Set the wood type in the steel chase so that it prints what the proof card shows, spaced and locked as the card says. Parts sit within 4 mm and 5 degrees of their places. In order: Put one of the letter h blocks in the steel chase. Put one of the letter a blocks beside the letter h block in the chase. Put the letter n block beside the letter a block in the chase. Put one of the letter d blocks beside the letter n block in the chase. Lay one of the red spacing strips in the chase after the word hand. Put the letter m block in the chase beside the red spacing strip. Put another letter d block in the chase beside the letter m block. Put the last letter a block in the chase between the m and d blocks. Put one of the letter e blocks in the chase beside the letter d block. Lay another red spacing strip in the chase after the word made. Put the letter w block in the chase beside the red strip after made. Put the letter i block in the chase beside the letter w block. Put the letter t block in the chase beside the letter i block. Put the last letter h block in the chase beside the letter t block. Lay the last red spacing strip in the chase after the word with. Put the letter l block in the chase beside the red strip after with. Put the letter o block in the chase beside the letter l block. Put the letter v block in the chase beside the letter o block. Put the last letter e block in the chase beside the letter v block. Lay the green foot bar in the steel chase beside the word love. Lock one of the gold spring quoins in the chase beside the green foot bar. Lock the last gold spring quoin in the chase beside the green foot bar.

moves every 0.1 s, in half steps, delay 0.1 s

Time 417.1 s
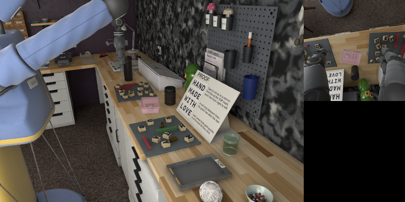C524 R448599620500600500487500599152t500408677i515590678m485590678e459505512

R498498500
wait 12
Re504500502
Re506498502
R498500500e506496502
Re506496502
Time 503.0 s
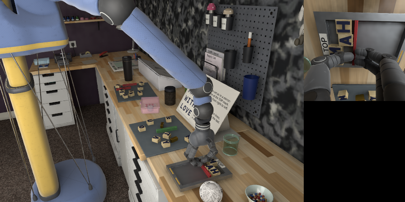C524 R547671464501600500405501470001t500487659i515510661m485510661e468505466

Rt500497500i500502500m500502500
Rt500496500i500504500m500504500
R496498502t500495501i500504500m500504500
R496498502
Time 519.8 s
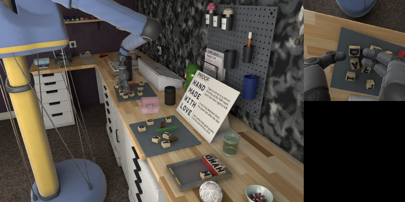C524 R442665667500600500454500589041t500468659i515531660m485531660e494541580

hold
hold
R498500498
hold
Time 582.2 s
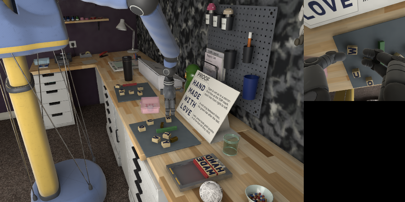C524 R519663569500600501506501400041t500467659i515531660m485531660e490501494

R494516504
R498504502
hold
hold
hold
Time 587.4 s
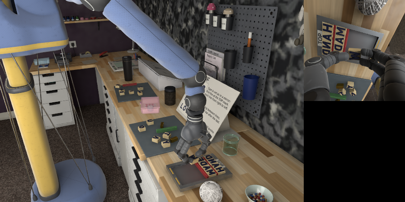C524 R537658449500600500410500456027t500475659i515525660m485525660e457494454

R505526459498522498500
R501524484498514498500
R496514498
R496504502
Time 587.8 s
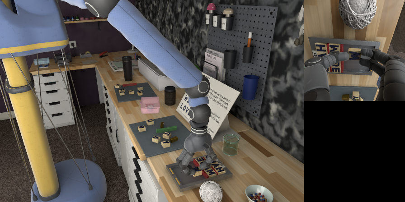C524 R538664443500600500405500468027t500475659i515525660m485525660e460498456

hold
hold
hold
R496510500
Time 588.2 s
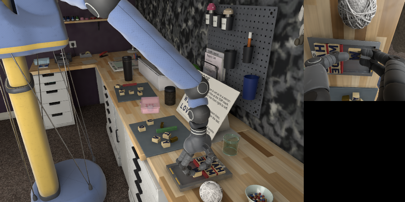C524 R538664443500600500405500467027t500475659i515525660m485525660e460498457

R496524500
R496526498500502500500
R496518498
R498510494
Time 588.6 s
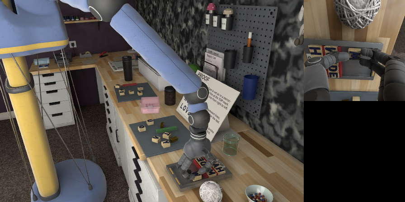C524 R538670442500600500405500468027t500475659i515525660m485525660e462502459

R498504496t500507496i500495498m500495498
R498500498t500502498i500498499m500498499
R498498500t500499500i500501500m500501500
R496496500t500498500i500502500m500502500
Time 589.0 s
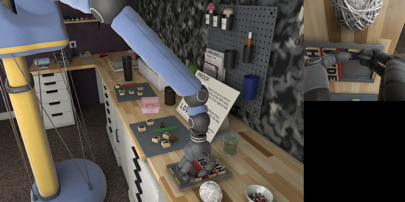C524 R538671442500600500405500468028t500474659i515525660m485525660e462503460

Rt500496500i500504500m500504500
Rt500496500
Rm500502500
hold
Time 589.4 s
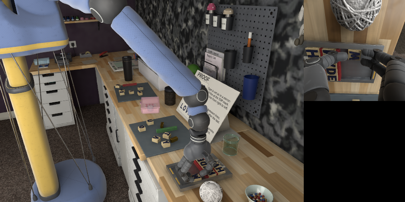C524 R538671442500600500405500468036t500470659i515529660m485529660e462503460

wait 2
R498478502
R496458506
R490444527
R484442553t500497500i500502500m500502500
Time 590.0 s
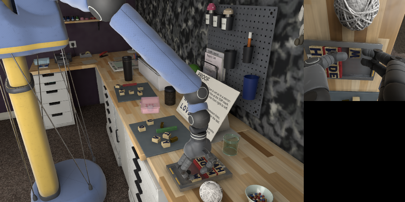C524 R538666443500600500405500468036t500470659i515529660m485529660e459498456

R477454586500496500500e491472489
R469470611500490500500
R465480623500482502500
R462484625500478502500
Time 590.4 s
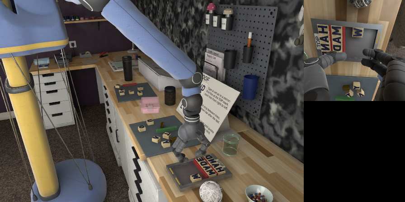C524 R532657463501600499407501463040t500468659i515531661m485530661e455492452

R459484624502476502500
R459484624502474502500
R459484624502474502500
R460484626502476502500e530500524
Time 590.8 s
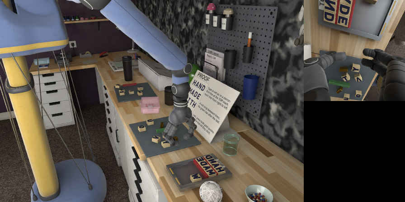C524 R524654491501600500416500446040t500467659i515531661m485531661e456491452

R460482628500476500500
R462478631500474500500
R460482630500476502500
R460484626500476502500
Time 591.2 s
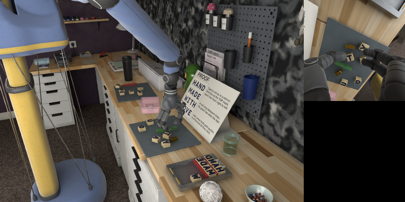C524 R516651519501600499428500431040t500467659i515531661m485531661e463492459

R462486625502476502500
R463490623502476502500e553514558
R463492623500474500500e557512566
R463494623500474500500e558516572
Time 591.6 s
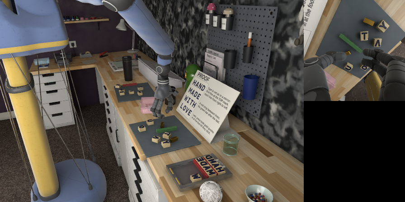C524 R508649546500600500442500419040t500467659i515531661m485531661e475495471

R458496626500476502500e558518578
R458496626500476500500e557520584
R460500626500476500500e555524590
R459506624500476500500e554524596
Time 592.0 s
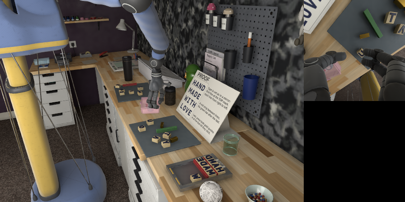C524 R500649574500600500459500409040t500467659i515531661m485531661e488499490

R462508625500476500500
R465508623500476500500
R463508623500476502500
R460508626502476500500e535524616
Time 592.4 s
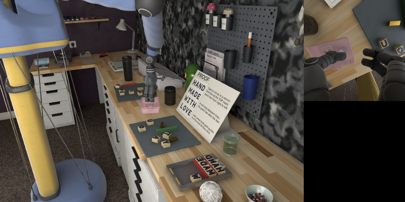C524 R492651601500600499476499403040t500467659i515531661m485531661e498506515

R460506628502474500500
R464504625500474500500
R464504625500476500500
R466506625502476500500e512518623
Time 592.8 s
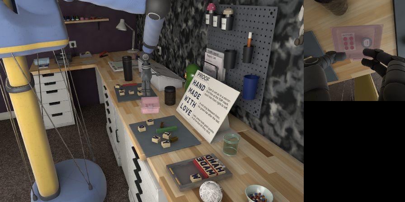C524 R485653626500600499493499400040t500467659i515531661m485531661e503509537

R464508625502476500500
R462510625500476498500
R460512626500476498500
R461516621502476500500
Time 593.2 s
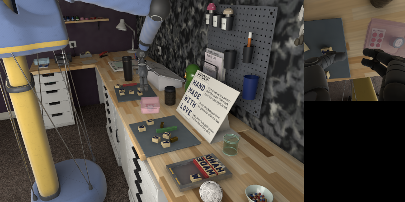C524 R477656657500600499514499401040t500467659i515531661m485531661e504515573

R468524601502478500500
R476530574500482498500
R483528541502486498500
R491524515502492500500e491512519
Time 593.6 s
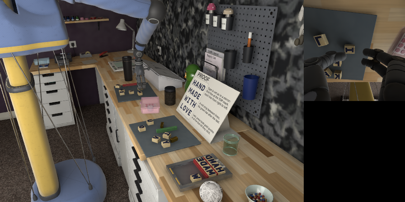C524 R471662678500600499530499404040t500467659i515531661m485531661e500520591

R496516502
hold
hold
R498498500
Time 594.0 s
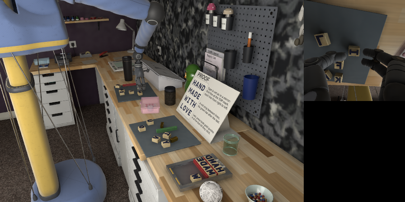C524 R470665678500600500532500405040t500467659i515531661m485531661e499521592

hold
hold
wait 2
R496498500
R496498498
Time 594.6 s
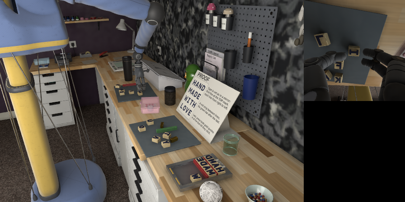C524 R470665678500600500532500405040t500467659i515531661m485531661e499521591

hold
hold
hold
R496512502
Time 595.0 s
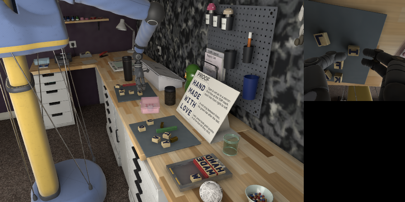C524 R470665678500600500532500405040t500467659i515531661m485531661e499521591

R496526504
R496526504
R498518502
R496510498
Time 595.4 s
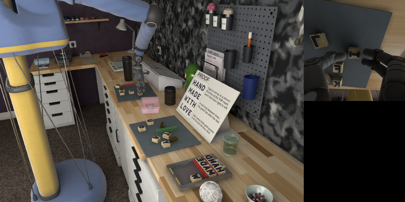C524 R470671679499600500532500405040t500467659i515531661m485531661e498525593

R498504498
hold
hold
Rt500506500i500495500m500495500
R498498502t500513500i500488500m500488500
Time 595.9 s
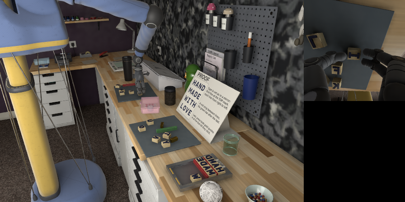C524 R470672678500600500532500405040t500467659i515531661m485531661e498525593

Rt500504499i500498499m500498499
R498498502t500501500i500497500m500497500
Rt500500498i500497498m500497498
Rm500496499
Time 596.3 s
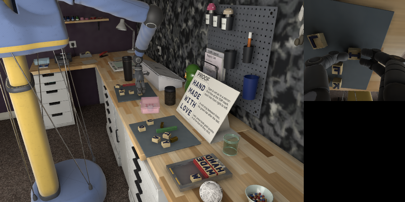C524 R470672678500600500532500405029t500473659i515526660m485525660e498525593

Rt500501499i500496499
Rt500503499
R498498500m500497500
Rt500504498m500497499
Rt500505498i500496499m500496499
Rt500506498
Ri500495499m500495499
hold
R498498500t500507497i500494498m500494498
hold
Rt500509496i500493497m500493497
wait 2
R498480502t500510495i500492497m500492497
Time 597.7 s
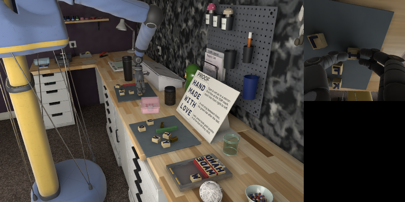C524 R470672678500600500532500405027t500473659i515523660m485523660e498525593

R500460498
R505440484
R511430461500502500500
R520432428500506500500
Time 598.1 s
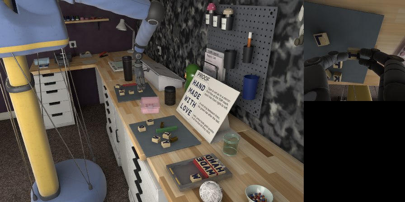C524 R472660674500600500531500405027t500473659i515523660m485523661e501518586

R528442398498510500500
R531458383498516500500e521462382
R533470381500522502500e512468377
R531482381498524502500
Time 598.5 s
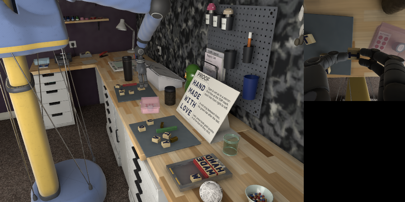C524 R479650650500600501520501402027t500473659i515523660m485523661e506509561

R529488381498524500500
R531492381498524500500
R535494381498524500500
R535494381500524500500e477480379
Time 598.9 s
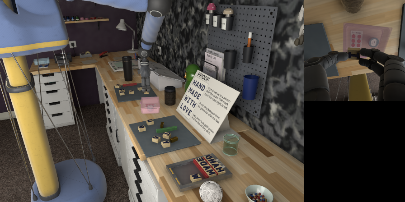C524 R486649623500600500501500400027t500473659i515523660m485523661e503506533

R535492381500524500500
R533492379498524500500
R529496377498524500500
R531496377500526500500e453482387
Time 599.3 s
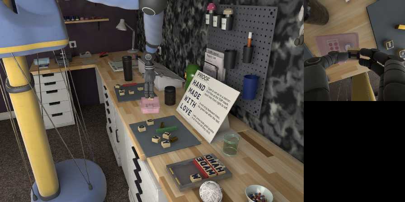C524 R494648596500600500482500402027t500473659i515523660m485523661e496501506

R533496377500526500500e449478392
R534496375498524500500e446482398
R532498375498524500500e444480404
R533502377500524498500e443482412
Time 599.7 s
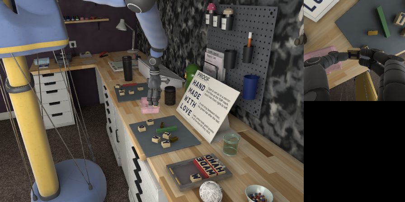C524 R501648571499600500466500406027t500473659i515523660m485523661e487498488

R531502379500524498500
R529504379498524500500
R529504379498524500500
R533504381500524498500
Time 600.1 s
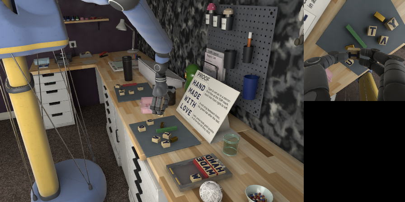C524 R509649541499600500447499415027t500473659i515523660m485523661e471494467

R535506383500524498500e454488451
R533506383500524498500e463486463
R533506385500524498500
R531506383500526500500
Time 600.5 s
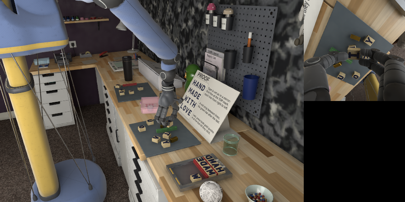C524 R517652514500600500432500427027t500473659i515523660m485523661e461491457

R529506381498526500500
R531504379498524498500
R535504379500524498500
R533506381500524498500
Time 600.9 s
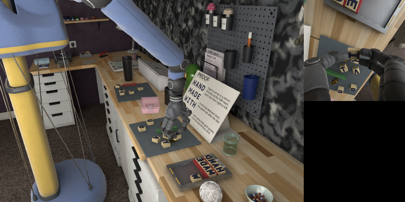C524 R524654487500600500419500441027t500473659i515523660m485523661e455490451

R531506381498524498500
R531508383498524498500e509506507
R531510387498524498500
R529518405498522498500
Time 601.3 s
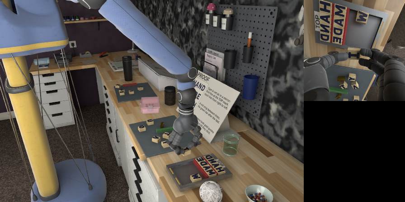C524 R532656461500600500410500457027t500473659i515523660m485523661e454491451

R517530429498518500500
R509530461500512498500
R501524484498508498500
R496514496498504498500
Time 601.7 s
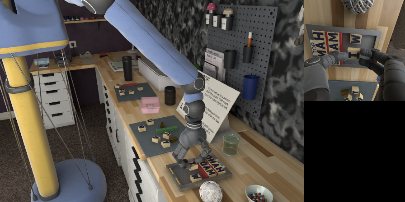C524 R535663451500600500406500466027t500473659i515523660m485523661e457495454

R498504502
hold
hold
hold
hold
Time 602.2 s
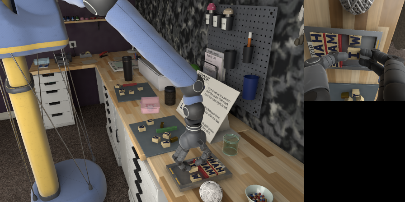C524 R535665450500600500406500467027t500473659i515523660m485523661e458496455

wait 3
R496508500
R496518498500502500500
R498520496
R498516496
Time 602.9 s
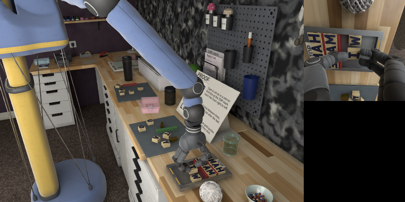C524 R535668450500600500405500468027t500473659i515523660m485523661e460499457

R498512494
R500506494t500508496i500495498m500494497
R498500496t500503499i500498499m500498499
Rt500499500i500501500m500501500
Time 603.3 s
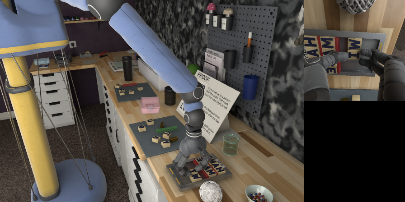C524 R535671449500600500405500468027t500473659i515523660m485523661e461500458

Rt500497500i500502500m500502500
Rt500496500i500504500m500504500
Ri500505500m500505500
Rt500499500
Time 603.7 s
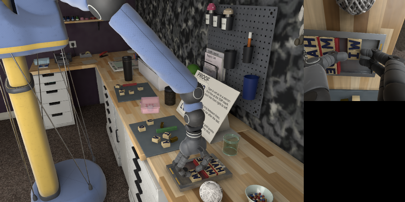C524 R535671449500600500405500468031t500470659i515525660m485525661e461500458

hold
hold
hold
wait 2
R496480500
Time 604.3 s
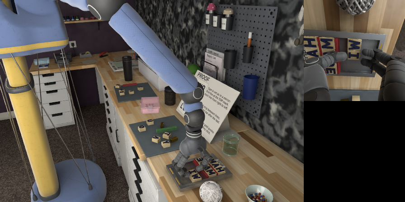C524 R535671449500600500405500468036t500469659i515529661m485528661e461500458

R496462504
R490448523
R484446549t500498500i500502500m500503500
R474460578500508500500
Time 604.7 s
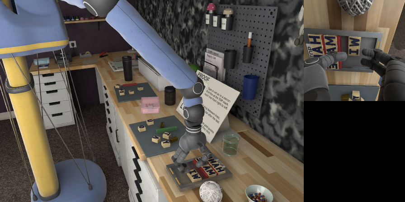C524 R534663452501600500405500468036t500469659i515529661m485529661e456494453

R468476601500516502500e504490502
R469486611500528502500m500501499
R469490611502536500500
R465492611502540500500
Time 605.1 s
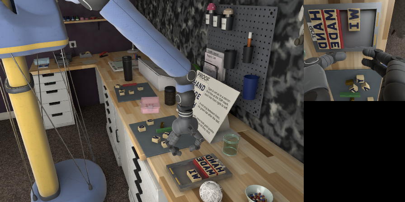C524 R528658474501600499401501484040t500468659i515530661m485531660e455492452

R465490611502542502500
R467492613500540502500
R465494615500540500500e532508528
R465498617502540500500e535514531
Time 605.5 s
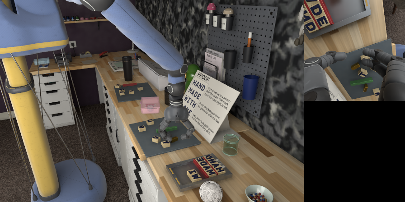C524 R521657499501600499401501515041t500467659i515530661m485531660e458493455

R469504611502540502500e535520533
R469516593500536502500
R477524570500530500500
R485526541502522500500
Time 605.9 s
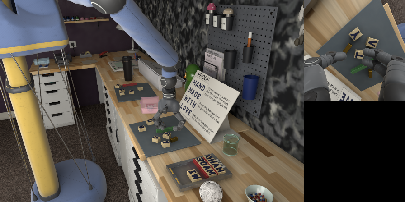C524 R514660521500600499410501543041t500467659i515530661m485531660e465498462

R491524517502514500500
R496514504
R496504500
hold
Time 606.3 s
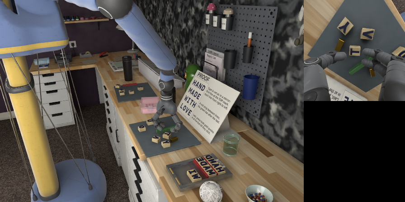C524 R513665525500600500414500551041t500467659i515530661m485531660e467500464

R498498500
hold
hold
hold
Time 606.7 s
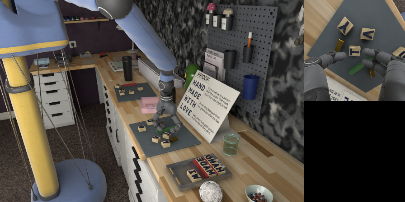C524 R513665524500600500414500551041t500467659i515530661m485531660e467500464

hold
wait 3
R494510500500498500500
R494524500
R496526502
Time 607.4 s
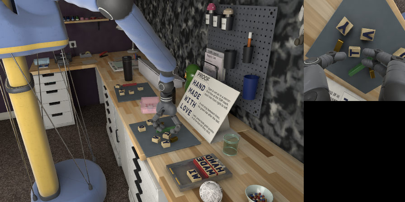C524 R513667524500600500413500550041t500467659i515530661m485531660e467501464

R498518500
R498510498
R498502500
R498498502
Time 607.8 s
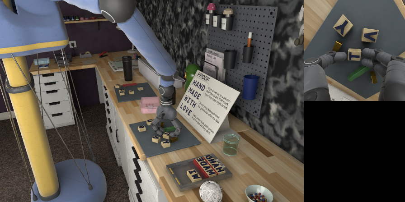C524 R513672524500600500413500550041t500467659i515530661m485531660e469503466

hold
Rt500505499i500495499m500496500
Rt500513499i500488499m500488500
Rt500512500
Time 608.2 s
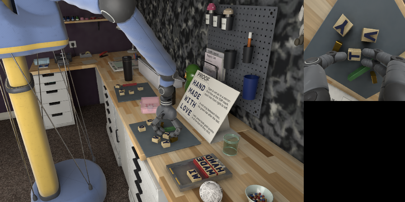C524 R513672524500600500413500550036t500470659i515528660m485530660e469503466

Rt500499500i500500499m500501500
Rt500501497i500498498m500500498
Rt500505495i500496497m500498497
Rt500508496i500493497m500494497
